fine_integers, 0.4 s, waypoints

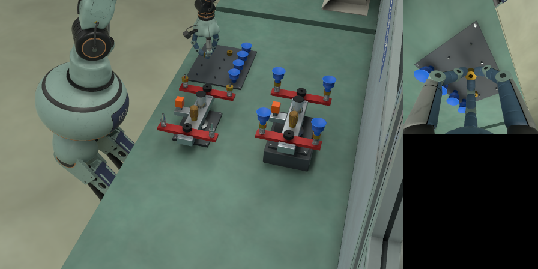R 302 208 81, 0 1 -100, -48 87 0, 15, tips 0 -15 146, 14 8 145, -14 8 146. Base. Camera 808 -1449 1230, -23 71 -66, 96 30 -1
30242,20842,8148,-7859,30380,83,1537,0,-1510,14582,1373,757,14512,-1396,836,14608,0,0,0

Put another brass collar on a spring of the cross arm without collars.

30037,5869,14239,-7867,30410,13,36,0,-334,13993,72,59,13810,186,-107,13684,2,0,0
